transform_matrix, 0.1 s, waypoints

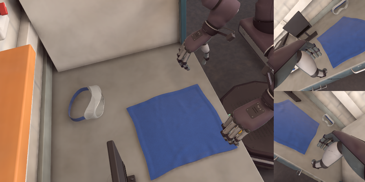R 536 103 101, 0 0 -100, 100 5 0, 53, tips 15 10 140, 21 77 140, 4 79 140, -12 77 136, -27 80 121. L 518 451 128, 0 0 -100, -100 -5 0, 53, tips 15 -10 140, 21 -77 140, 4 -79 140, -12 -78 136, -28 -80 121. Camera 821 816 865, -2 -65 -76, -97 20 -14
right matrix: -0.046 0.999 -0.004 0.536 0.999 0.046 -0.003 0.103 -0.003 -0.004 -1.000 0.101; gripper: 0.053; thumb: 0.015 0.010 0.140; index: 0.021 0.077 0.140; middle: 0.004 0.079 0.140; ring: -0.012 0.077 0.136; little: -0.027 0.080 0.121
left matrix: 0.046 -0.999 0.000 0.518 -0.999 -0.046 0.000 0.451 0.000 0.000 -1.000 0.128; gripper: 0.053; thumb: 0.015 -0.010 0.140; index: 0.021 -0.077 0.140; middle: 0.004 -0.079 0.140; ring: -0.012 -0.078 0.136; little: -0.028 -0.080 0.121

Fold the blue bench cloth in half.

right matrix: -0.002 1.000 -0.002 0.545 1.000 0.002 0.000 0.121 0.000 -0.002 -1.000 0.090; gripper: 0.054; thumb: 0.015 0.006 0.139; index: 0.021 0.075 0.141; middle: 0.004 0.076 0.140; ring: -0.012 0.075 0.136; little: -0.027 0.078 0.121
left matrix: 0.001 -1.000 -0.001 0.529 -1.000 -0.001 -0.001 0.442 0.001 0.001 -1.000 0.101; gripper: 0.054; thumb: 0.015 -0.006 0.139; index: 0.021 -0.076 0.141; middle: 0.004 -0.077 0.140; ring: -0.012 -0.075 0.136; little: -0.027 -0.078 0.121
